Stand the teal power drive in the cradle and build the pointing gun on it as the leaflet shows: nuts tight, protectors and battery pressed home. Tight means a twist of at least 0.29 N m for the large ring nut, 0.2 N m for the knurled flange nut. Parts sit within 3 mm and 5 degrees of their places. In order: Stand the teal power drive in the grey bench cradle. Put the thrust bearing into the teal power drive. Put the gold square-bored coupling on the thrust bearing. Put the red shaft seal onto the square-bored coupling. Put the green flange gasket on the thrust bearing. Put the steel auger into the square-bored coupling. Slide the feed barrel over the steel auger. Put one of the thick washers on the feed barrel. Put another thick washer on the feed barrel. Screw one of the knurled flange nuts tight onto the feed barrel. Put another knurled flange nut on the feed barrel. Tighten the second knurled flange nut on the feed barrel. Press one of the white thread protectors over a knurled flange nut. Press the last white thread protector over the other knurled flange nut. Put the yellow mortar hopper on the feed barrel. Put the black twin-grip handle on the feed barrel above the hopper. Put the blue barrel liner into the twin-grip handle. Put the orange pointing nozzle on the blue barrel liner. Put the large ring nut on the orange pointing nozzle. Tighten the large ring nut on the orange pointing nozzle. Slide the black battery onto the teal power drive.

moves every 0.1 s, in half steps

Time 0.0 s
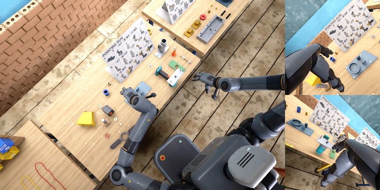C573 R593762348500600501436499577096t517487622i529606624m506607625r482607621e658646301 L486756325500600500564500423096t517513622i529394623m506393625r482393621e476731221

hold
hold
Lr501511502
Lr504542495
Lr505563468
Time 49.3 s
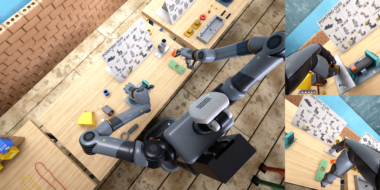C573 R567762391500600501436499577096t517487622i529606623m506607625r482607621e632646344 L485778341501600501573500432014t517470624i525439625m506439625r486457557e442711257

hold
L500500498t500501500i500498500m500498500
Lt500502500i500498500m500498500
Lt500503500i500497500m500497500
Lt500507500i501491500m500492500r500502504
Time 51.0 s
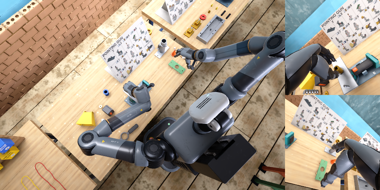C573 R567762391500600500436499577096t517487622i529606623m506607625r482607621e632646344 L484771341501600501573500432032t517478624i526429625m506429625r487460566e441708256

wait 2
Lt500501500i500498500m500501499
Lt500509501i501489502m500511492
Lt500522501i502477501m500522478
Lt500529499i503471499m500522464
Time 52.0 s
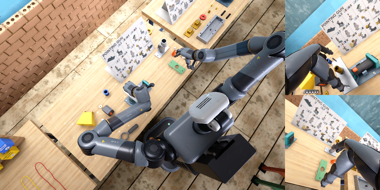C573 R567762391500600500436499577096t517487622i529606623m506607625r482607621e632646344 L484771341501600501573500432070t517512622i529395624m506456577r487460566e441707256

hold
B498500505
B493500517
B486500534
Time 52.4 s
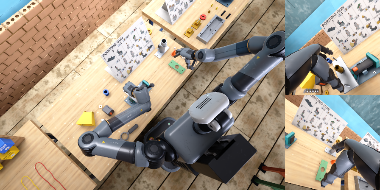C573 R566762390500600500435500576096t517487622i529606623m506607625r482607621e632646344 L484771339501600501574500433071t517513622i529395624m506456575r487460566e442707254

R500498496 L500498494 B479499552
R498496494 B474498564
L500498494 B472498571
B471498573
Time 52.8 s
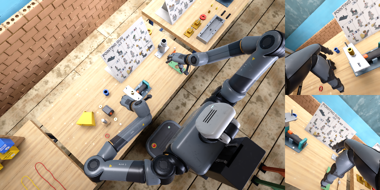C573 R552762380500600500423499564096t517487622i529606623m506607625r482607621e624646346 L480771315500600501584500446071t517513622i529395624m506456575r487460566e453707225

B471498571
B474498563
B479498551
B485499536
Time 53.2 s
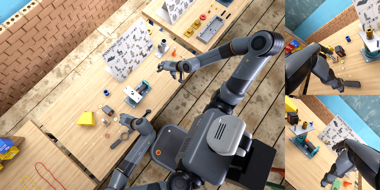C573 R539762366499600501413499549096t517487622i529606623m506607625r482607621e616646346 L480771290500600502593501463071t517513622i529395624m506456575r487460566e470707196

L498502504 B492499518
R500502504
L498502506
hold
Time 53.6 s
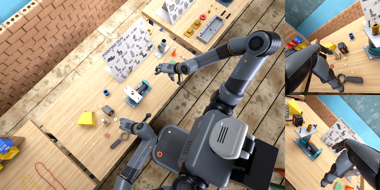C573 R536762364500600500411499546096t517487622i529606623m506607625r482607621e614646346 L480771286500600502594500466071t517513622i529395624m506456575r487460566e474708191

R502500500
hold
hold
hold
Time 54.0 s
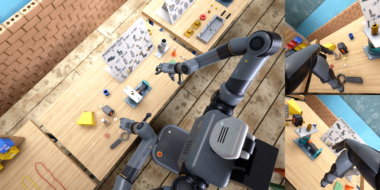C573 R537762364499600500411499546096t517487622i529606623m506607625r482607621e615646346 L480771286500600502594500466071t517513622i529395624m506456575r487460566e473708192

L498502500 B500500500
L490510498500498500500t500494502i499506501
L478520492500496500500t500489502i499511501
L460536486500494500500t500489501i499511500
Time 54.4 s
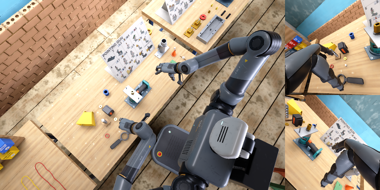C573 R537762365499600500411499546096t517487622i529606623m506607625r482607621e615646346 L478773286500600501595500467062t517508623i528402625m506456575r487460567e474708191

L444552484500492500500t500489499i499512495
L432560480500488500500t500490494i499512489
L428564478500488500500t500488487i499513485e506516488
L428566478500488500500t501488486i500507491e504514494
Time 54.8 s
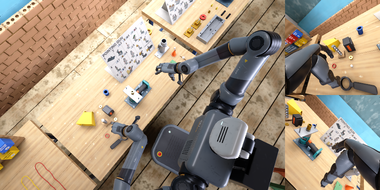C573 R537762365499600500411499546096t517487622i529606623m506607625r482607621e615646346 L464786282501600501597500475037t517492618i527419614m506456575r487460567e475712188

L428566478500488500500t500493491i500504495
L430566478500488500500t500497495
L428566478500488502500t500500501m500500499
L430566480500488502500t500496499i499505498m500500498r500500498
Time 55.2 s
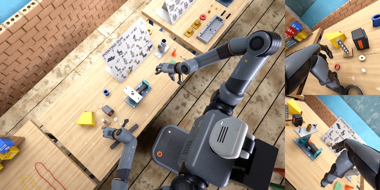C573 R537762365499600500411499546096t517487622i529606623m506607625r482607621e615646346 L448800277501600500599499484028t517485609i527423609m506456575r487460567e476717188

L436564482500488500500t500499499i500500499m500501500r500500501e502526516
L456562486500492500500t500496498i500503499m500500499r500500499e502524518
L474556492t500501499i500498501m500500501r500500501
L490544498
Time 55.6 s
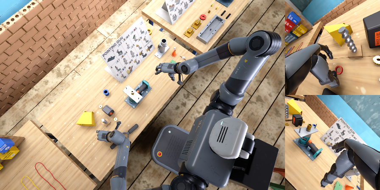C573 R537762365499600500411499546096t517487622i529606623m506607625r482607621e615646346 L438814274501600500599499490024t517482608i526426608m506456574r487460566e477723191

L500530500
L502514500
hold
hold
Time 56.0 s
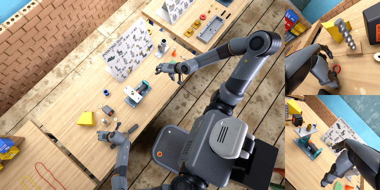C573 R537762365499600500411499546096t517487622i529606623m506607625r482607621e615646346 L437818274501600500599499490027t517483607i527424609m506456575r487460567e477726192

L500508496
L498518492
L498528492
L500532494502500500500
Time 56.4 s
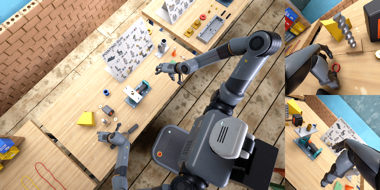C573 R537762365499600500411499546096t517487622i529606623m506607625r482607621e615646346 L437822272501600500599499490027t517483607i527424609m506456575r487460567e478728193

L500528496
L500518498
L500510500
hold
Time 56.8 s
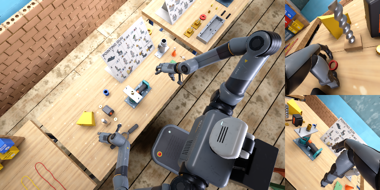C573 R537762365499600500411499546096t517487622i529606623m506607625r482607621e615646346 L437826272500600501599500490027t517483607i527424609m506456575r487460567e479730193

hold
Lt500497500i500503500
Lt500495500i500505500
hold
Lt500497500i500505500
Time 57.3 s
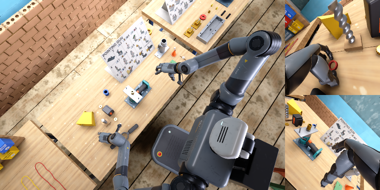C573 R537762365499600500411499546096t517487622i529606623m506607625r482607621e615646346 L437826272500600501599500490021t517480607i526428609m506456575r487460567e479730193

Lt500498500i500505500
Lt500498500
Lt500497500i500504500
Lt500501500i500501500
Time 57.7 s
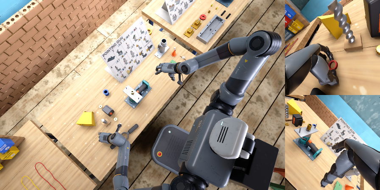C573 R537762365499600500411499546096t517487622i529606623m506607625r482607621e615646346 L437826272501600501599500490016t517477607i526433609m506456575r487460567e479730193

Lt500500499m500500498r500500498
Lt500499500i500502500m500500497r500500497
Lm500500497
Lm500500497r500500498
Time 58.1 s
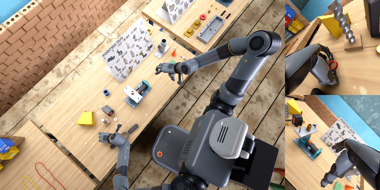C573 R537762365499600500411499546096t517487622i529606623m506607625r482607621e615646346 L437826272500600501599500490015t517477607i526434609m506456572r487460564e479730193

Lt500498499i500502499
L500498500i500503499r500499499e496494504
L500490500
L500480500t500499500
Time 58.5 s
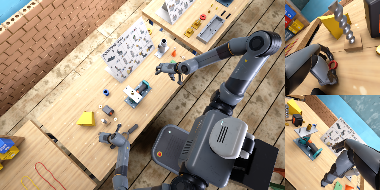C573 R537762365500600500411499546096t517487622i529606623m506607625r482607621e615646346 L437826272500600501600500490014t517476607i526435609m506456570r487459563e478729193

L500476500502500502500
L500478500
hold
L500496500
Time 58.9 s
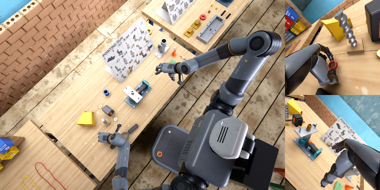C573 R537762364499600500411499546096t517487622i529606623m506607625r482607621e615646346 L437821272499600502600501490013t517475607i526435609m506456570r487459563e478727191

hold
hold
hold
R500492500e500492500 L500492500e498490502
R500478500e500478500 L500480500e498476502
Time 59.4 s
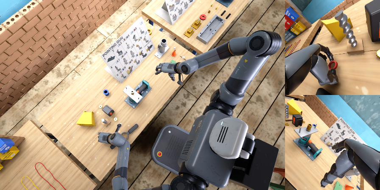C573 R537761365500600500411499546096t517487622i529606623m506607625r482607621e615645346 L437821272500600502600501490013t517475607i526435608m506456570r487459563e478726191

R500466500e500466500 L500466500e500464502
R502456498e502458496 L502454500e500458498
R502448500e506454490 L502448500e500454496
R500452500e504456494 L500454500e500458498
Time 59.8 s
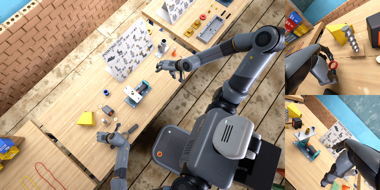C573 R537752365499600500411499546096t517487622i529606623m506607625r482607621e616637345 L437811272500600502599501490013t517475607i526435608m506456570r487459563e478718191

R500460498e500460500 L498460500e500460500
R500462500e498460502 L500462500e500460500
R500460500e500458500 L500458500e500458500
R500460500e500460502 L500458500e500460500
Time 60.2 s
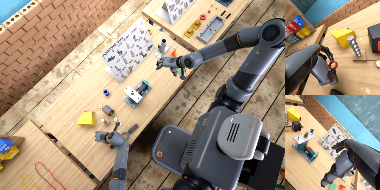C573 R537743365499600500411499546096t517487622i529606623m506607625r482607621e616627345 L437802272500600502599500490013t517475607i526435608m506456570r487459563e478709191

R500460500e500460502 L500460498e500460500
R500460500e500460502 L500460498e500460500
R500460500e500460500 L500460500e500460500
R500466500e498462504 L500466500e500464502
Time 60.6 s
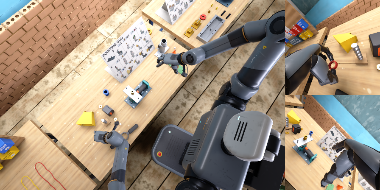C573 R537734364499600500411499546096t517487622i529606623m506607625r482607621e616619345 L437793272500600502599501490013t517475607i526435608m506456570r487459563e478700191

R500476500e494470512 L500476500e502470506
hold
hold
R500500500
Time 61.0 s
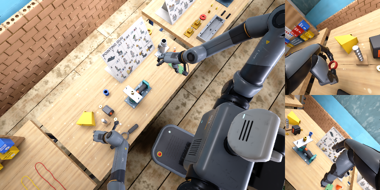C573 R537731365500600500411499546096t517487622i529606623m506607625r482607621e615615347 L437791272500600502600501490013t517475607i526435608m506456570r487459563e478696192

L500498500
hold
L502498502
L510494514
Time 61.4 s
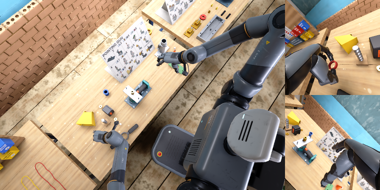C573 R537731364499600500411499546096t517487622i529606623m506607625r482607621e615615346 L437790272500600502600501490013t517475607i526435608m506456570r487459563e478696192

L520490530
L534484550
L546478566500498500500e496508544
L554476578e496508556
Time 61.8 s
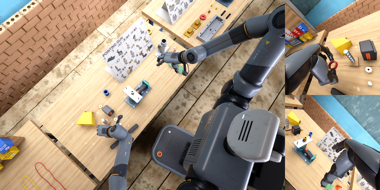C573 R537731364500600500411499546096t517487622i529606623m506607625r482607621e615615346 L444787282500600502600500491013t517475607i526435608m506456570r487459563e477698198

L556474582e498510562
L558474582e502512564
L558474582e506512568
L558474582e510510572
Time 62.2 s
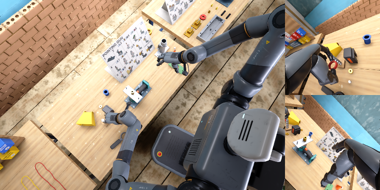C573 R537731365500600500411499546096t517487622i529606623m506607625r482607621e615615346 L457782300500600502600500491013t517475607i526435608m506456570r487459563e478700212

L558472584e512506574
L558474582e516504576
L558474582
L558474582
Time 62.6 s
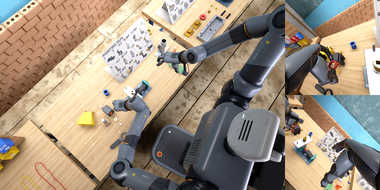C573 R537731365500600500411499546096t517487622i529606623m506607625r482607621e615615346 L469776318500600502600500491013t517475607i526435608m506456570r487459563e481701228

L556474580
L552476574500498500500e534496572
L546482566e536496566
L536498550e534500550
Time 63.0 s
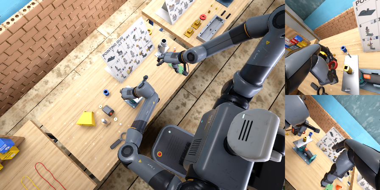C573 R537731365500600500411499546096t517487622i529606623m506607625r482607621e615615346 L480771335500600501600500492013t517475607i526435608m506456570r487459563e489702244

L526514536
L512522518
L504522504
L500514498
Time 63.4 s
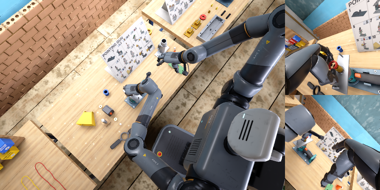C573 R537731365499600500411499546096t517487622i529606623m506607625r482607621e615615346 L484775340500600501600500492013t517475607i526435608m506456570r487459563e494703250

hold
hold
hold
L500504500502500498500
